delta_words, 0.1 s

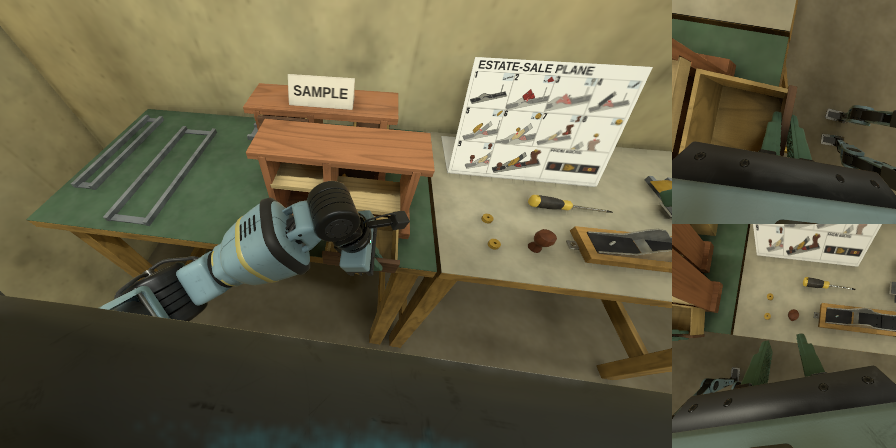R 449 237 230, 0 87 49, 98 -10 18, 36. L 86 493 274, 44 90 8, -15 16 -98, 10. Base. Head 8 53. Camera 541, 0 79 61, 100 0 0

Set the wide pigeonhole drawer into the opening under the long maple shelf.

R right 0 L up 5 away 8 tipnear 4 tipleft 1 close 9
